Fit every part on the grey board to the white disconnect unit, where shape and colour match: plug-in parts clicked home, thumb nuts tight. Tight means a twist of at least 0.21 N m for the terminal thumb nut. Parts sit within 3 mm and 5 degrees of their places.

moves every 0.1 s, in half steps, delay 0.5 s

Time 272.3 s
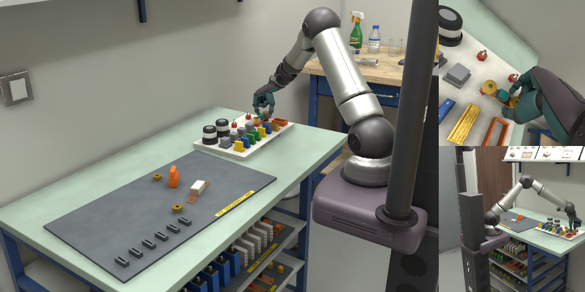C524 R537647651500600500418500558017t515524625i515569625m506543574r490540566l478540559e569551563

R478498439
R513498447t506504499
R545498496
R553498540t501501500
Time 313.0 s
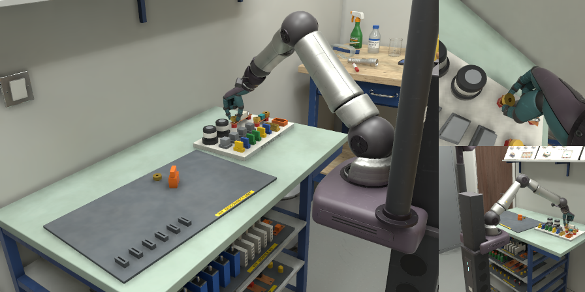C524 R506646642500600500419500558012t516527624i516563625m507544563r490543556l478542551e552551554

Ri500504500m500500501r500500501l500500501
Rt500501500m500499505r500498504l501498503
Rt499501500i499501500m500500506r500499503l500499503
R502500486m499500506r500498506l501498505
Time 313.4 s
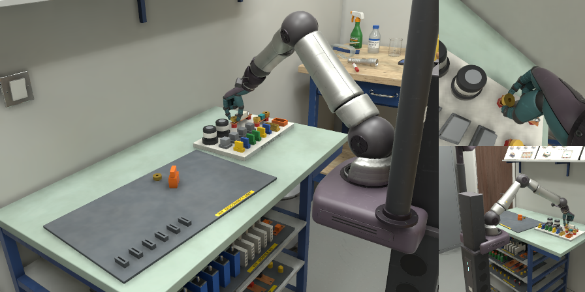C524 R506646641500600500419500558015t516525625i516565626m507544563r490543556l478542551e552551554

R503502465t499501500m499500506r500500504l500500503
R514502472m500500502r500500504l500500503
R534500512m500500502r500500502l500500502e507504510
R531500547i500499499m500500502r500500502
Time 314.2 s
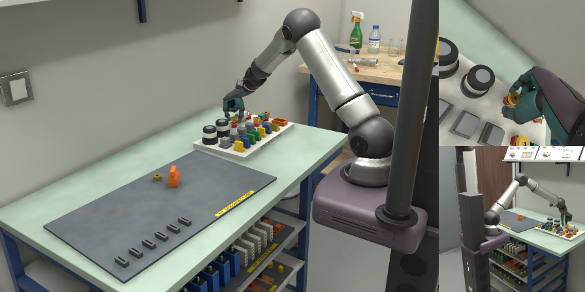C524 R507646637500600500419500558019t515524625i515572626m506544572r490541563l478540557e553549552

R495498438
R530498470t506506499
R556500520t502502500
R541500554
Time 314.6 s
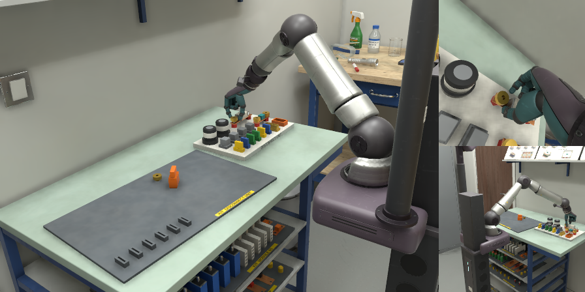C524 R507647645500600500419500558017t514524625i515569625m506543574r490540565l479540559e552554556

R509500561
R472500526
R448498475e469506483
R462498444e480484465
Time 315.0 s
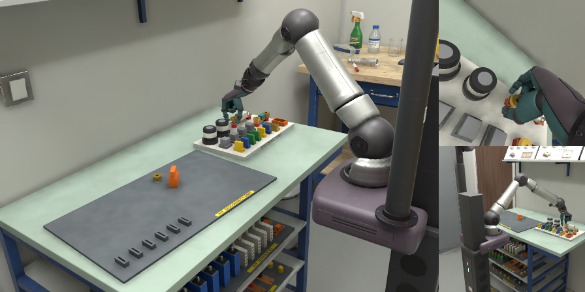C524 R506646637500600500419500558017t515525624i515569626m506543574r490540566l479540559e552549551

R497498437e502470463
R531498471t505506499e517478487
R557498522t501502499e522498519
R541500554
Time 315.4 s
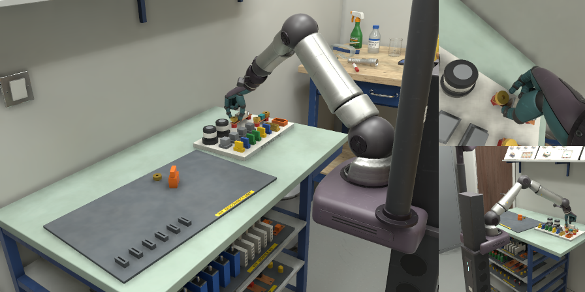C524 R506647645500600500419500558018t515524625i515569626m506544574r490540566l479540559e553553557

R508500560
R472500526
R449498476
R463498445
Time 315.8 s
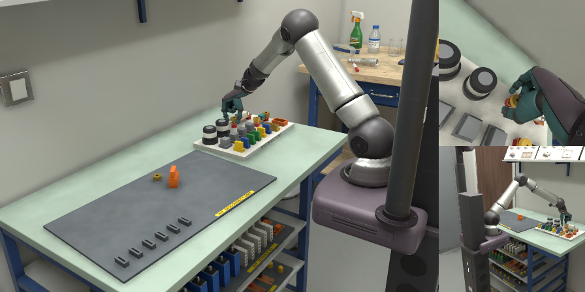C524 R506647637500600500419500558017t515525624i515569626m506544574r490540566l479540559e552550551

R497498437
R530498470t506505500
R553500520t502502500
R540500552t500501500
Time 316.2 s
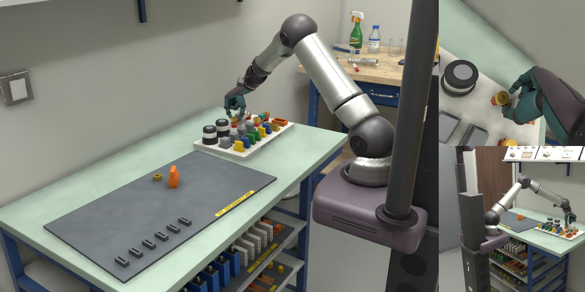C524 R506647645500600500419500558017t515524624i515569626m506544574r490540566l479540559e552553556

R509500561t499500500e487538535
R475500527
R446498476
R462498444
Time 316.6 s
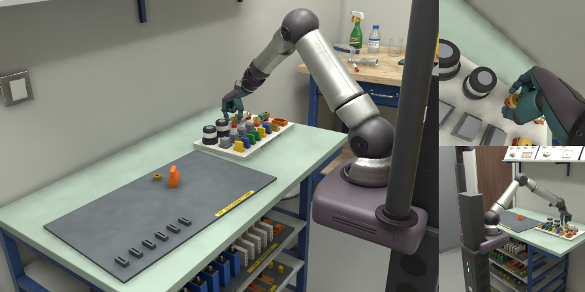C524 R507647637500600500419500558017t516524624i515570626m506544574r490540566l479540559e553549552

R497498437
R530498470t506506500
R554500521t502502500
R541500554
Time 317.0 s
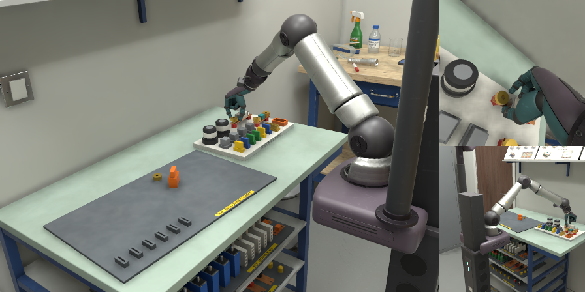C524 R507647645500600500419500558017t515524624i515569626m506544574r490540566l479540559e552554556

R509502561
R474500525t499500500
R448498475e469506483
R462498444e480484465
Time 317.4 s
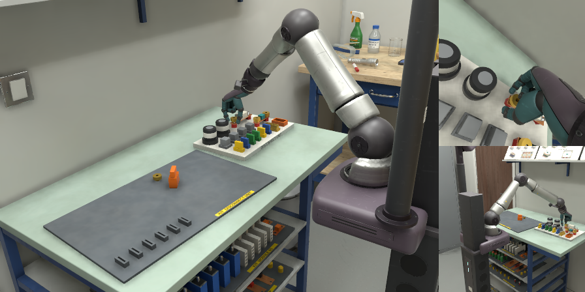C524 R507647637500600500419500558017t515524624i515570626m506544574r490540566l479540559e552549551

R495498438t504502500e502470463
R531498471t506506500e517478487
R556498520t502502500
R541500554
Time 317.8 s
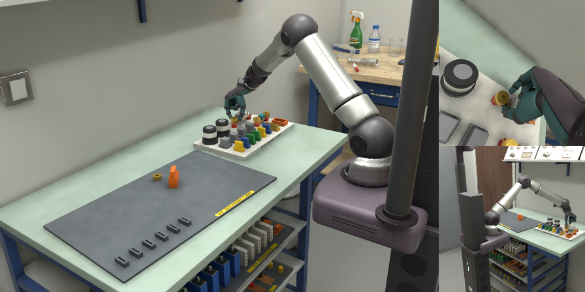C524 R507647645500600500419500558017t515524624i515569626m506544574r490540566l479540559e553554557

R508500560
R473500528
R449498476
R462498444
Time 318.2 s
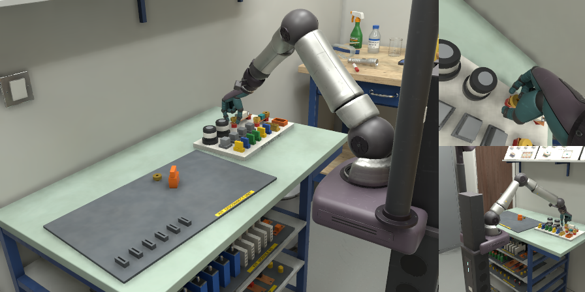C524 R506647637500600500419500558017t515525625i515569626m506544574r490540566l479540559e552550551

R497498437t503502500
R530498470
R556500520
R540500552
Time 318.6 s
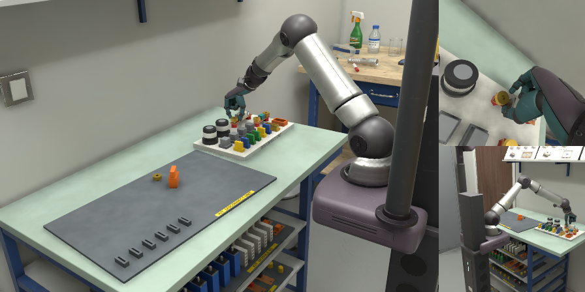C524 R507647645500600500419500558017t515524625i515569626m506544574r490540566l479540559e552554557

R509500561e487538535
R473500528e473530513
R446498476e469506483
R452498451e480490470
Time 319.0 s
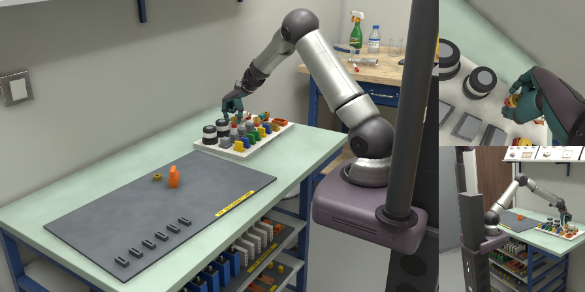C524 R507647637500600500419500558018t515524625i515570626m506544574r490540566l479540559e553549552

R467498457e487488477
Rt506507499e493496490
hold
Rt501501500
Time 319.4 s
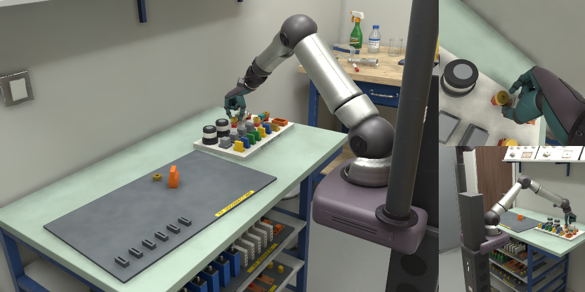C524 R506647645500600500419500558018t515524625i515569626m506544574r490540566l479540559e552554557

Rt500499500
R513498490t499499500
R530498477
R550498489
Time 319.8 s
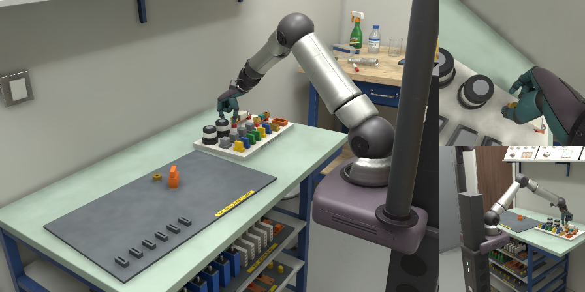C524 R501647639500600500419500558017t515524624i515569626m506544574r490540566l479540559e549552553

R559498525
R541500554
R506502561
R472500526
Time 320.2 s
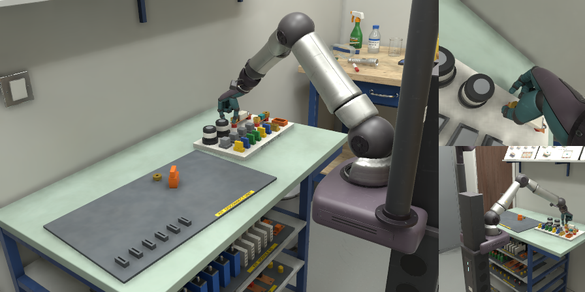C524 R502647638500600500419500558017t515524624i515569626m506544574r490540566l479540559e550552552

R446498476e469508483
R462498444e482484463
R497498437e502470463
R531498471t506506500
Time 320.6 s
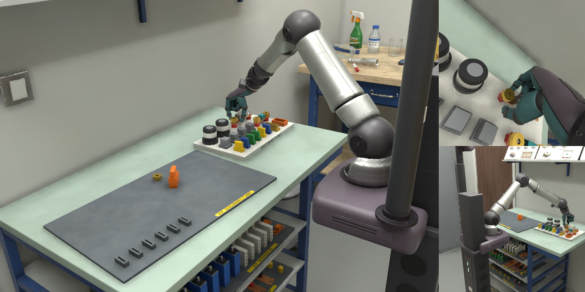C524 R510647643500600500419500558019t515524624i515572626m506544574r490540566l479540559e554551554

R557498522t502503500
R541500554t500501500
R508502560
R472502526
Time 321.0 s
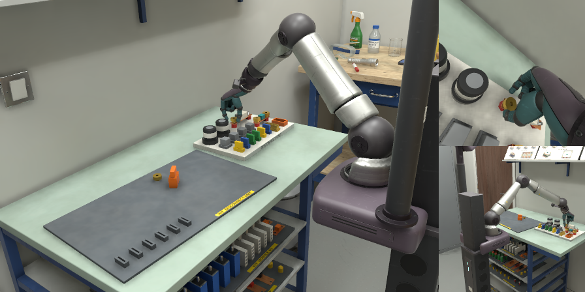C524 R503647640500600500419500558021t512521624i515569626m506544574r490540566l479540559e551553554

R449498476
R462498444
R497496437
R530498470t506505500
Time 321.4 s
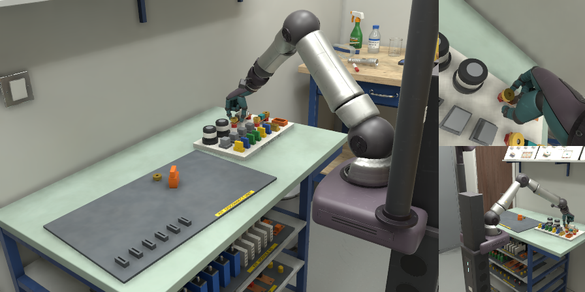C524 R510647643500600500419500558018t515525624i515572626m506544574r490540566l479540559e554551554

R554498521t502502500e517500515
R540500552
R509500561
R472500526
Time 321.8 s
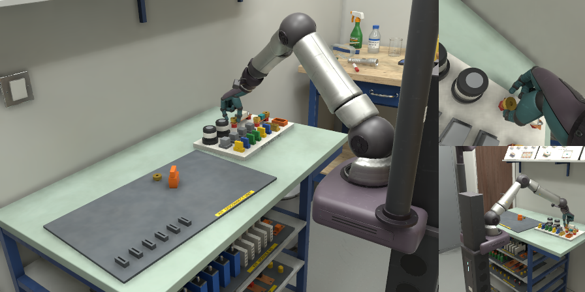C524 R504647640500600500419500558021t512521625i515569626m506544574r490540566l479540559e551552554

R449498476
R462498444
R497498437t503502500
R530498470t505506500
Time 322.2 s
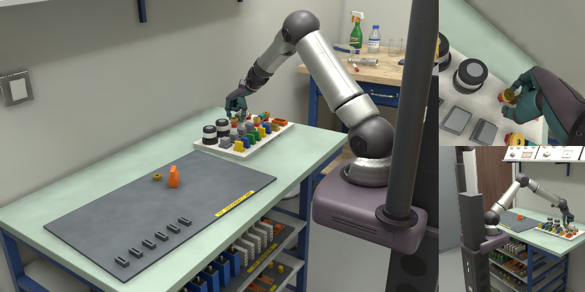C524 R509647643500600500419500558018t515525624i515572626m506544574r490540566l479540559e553551554

R556500520t502502500
R540500552t500501500
R509502561t499500500e487538535
R473500528
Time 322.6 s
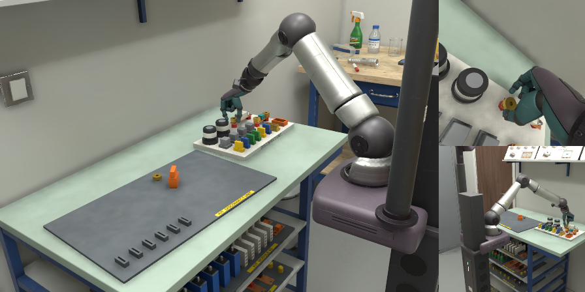C524 R504647640500600500419500558021t513521625i515569626m506544574r490540566l479540559e551552554

R446498476
R462498444
R497498437t504502500
R530498470t507505499
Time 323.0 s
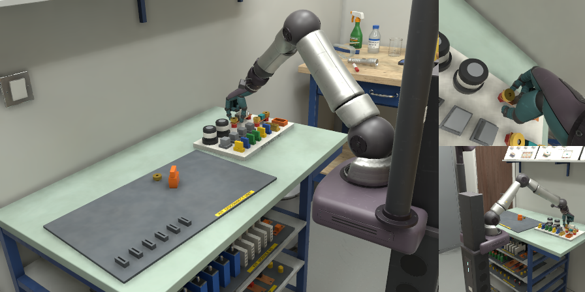C524 R510647642500600500419500558018t515525625i515572626m506544574r490540566l479540559e554551554

R556498520
R540498552t500500499
R509500561t499500500
R473500528
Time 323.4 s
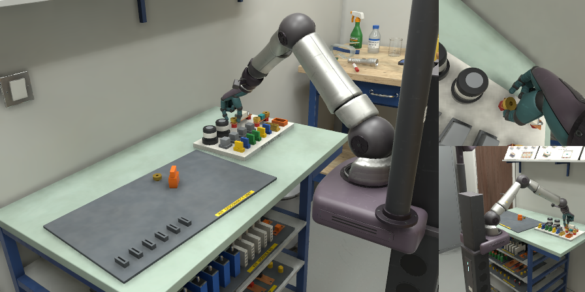C524 R504647640500600500419500558021t511521625i515569626m506544574r490540566l479540559e551553554

R448500475e469508483
R462500444e480484465
R497498437e502470463
R531498471t506506500
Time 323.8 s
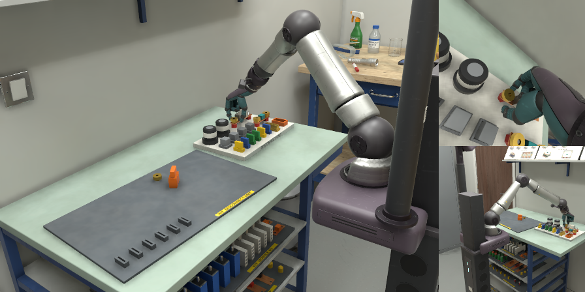C524 R509647642500600500419500558018t516525624i515572626m506544574r490540566l479540559e554551554

R556498520t502502500
R541500554
R508500560t499499500
R472500526
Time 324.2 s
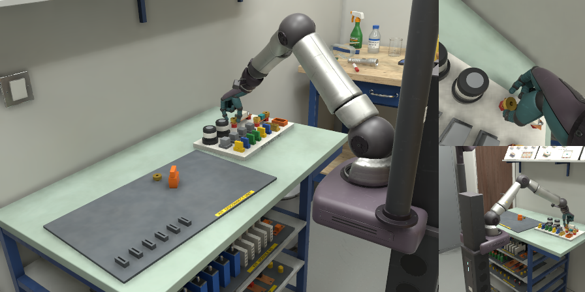C524 R504648640500600500419500558020t512521624i515569626m506544574r490540566l479540559e550553554

R449498476
R463498445
R497498437t504502500
R530498470t506506500
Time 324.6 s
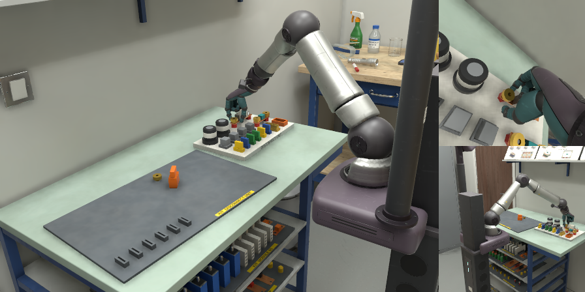C524 R510647643500600500419500558018t516525624i515572626m506544574r490540566l479540559e553551554

R556500520t502503500e518500517
R541500554t500501500
R509502561
R472500526
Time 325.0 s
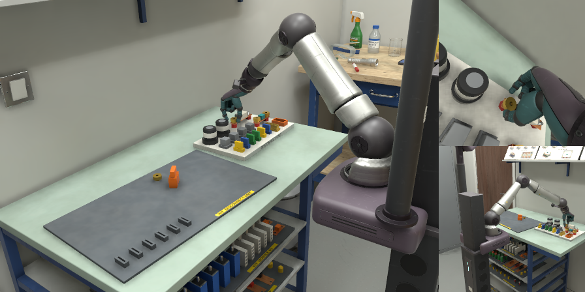C524 R504647640500600500419500558021t512520625i515569626m506544574r490540566l479540559e551553554

R448498475
R452498451
R467498457
Rt506506500
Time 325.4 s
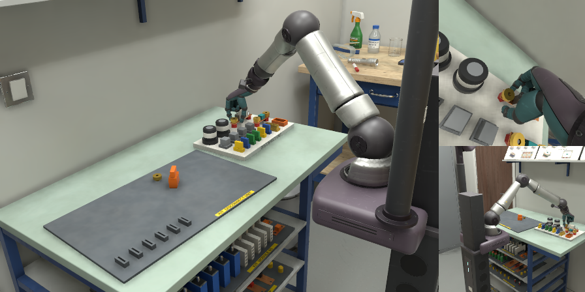C524 R510647643500600500419500558018t515525624i515572626m506544574r490540566l479540559e553551554

R496498495t503505499
Rt501501500
Rt499500500
Rt499499500
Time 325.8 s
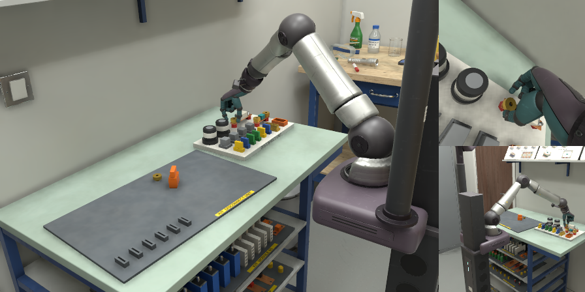C524 R503648640500600500419500558023t512519625i515569626m506544574r490540566l479540559e551553554

R505498496
R522498486
R540498480
R555500506
R552498541e515514529
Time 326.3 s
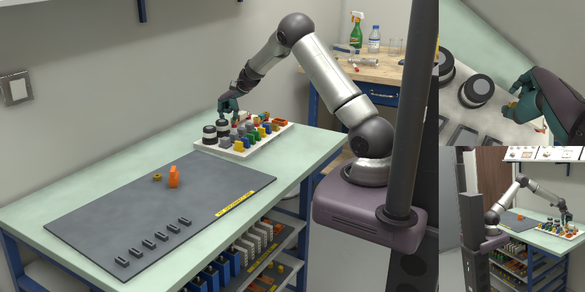C524 R501648639500600500419500558017t515525624i515569626m506544574r490540566l479540559e550552553

R522500559e495532536
R492502549e479536529
R457500500e473518501
R449500456
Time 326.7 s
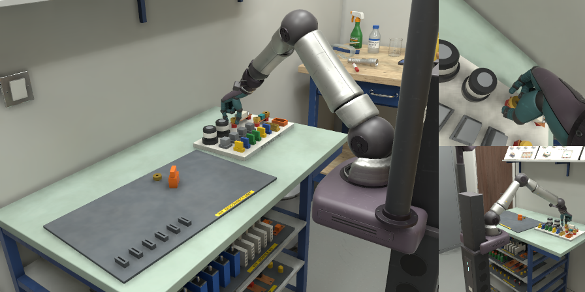C524 R506647637500600500419500558017t515524624i515569626m506544574r490540566l479540559e552550552

R479498440
R513498447t505504500
R545498496t504504500
R553498540t501501500
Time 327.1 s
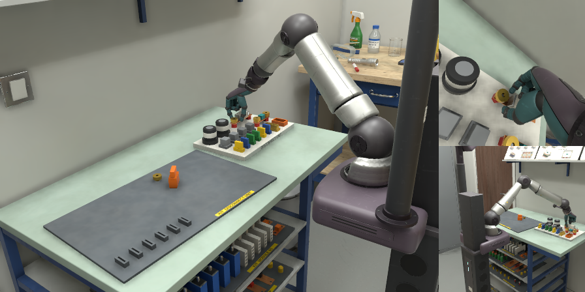C524 R508648645500600500419500558017t515524624i515569626m506544574r490540566l479540559e553553557

R522500559
R492500549
R457500500
R449498456e474494472
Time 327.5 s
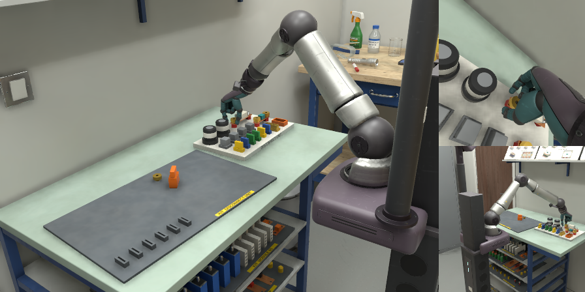C524 R505648637500600500419500558018t515524624i515569626m506544574r490540566l479540559e551551552

R481498439e492476463
R513498447e509472473
R546498497t503505500e521488501
R554498541t501501500e518510529
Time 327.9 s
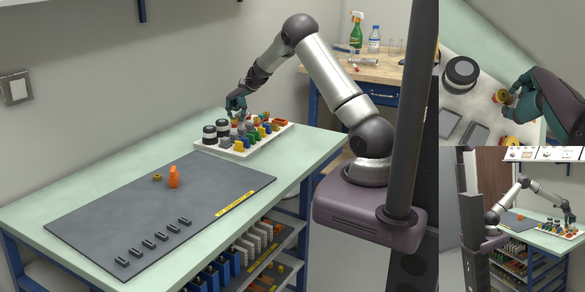C524 R508648645500600500419500558017t516524624i515569626m506544574r490540566l479540559e553553557

R524500557
R492502549t499500500
R457500500
R450498458
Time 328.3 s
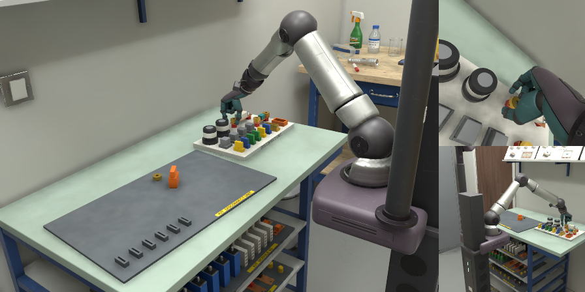C524 R505648637500600500419500558018t515524624i515569626m506544574r490540566l479540559e551551552

R481496439t501500500
R511498446498498501500
R543498497500494500500t505504500
R552500541500490500500t501501500
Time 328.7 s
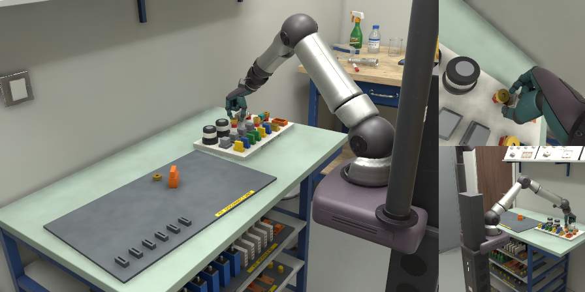C524 R508648645500600500419500558017t515524625i515569626m506544574r490540566l479540559e552553557

R521500560500486500500
R493500553502488499500e489542539
R459500499500486500500e479520509
R454498457500484500500t500498500i500501500e483498485
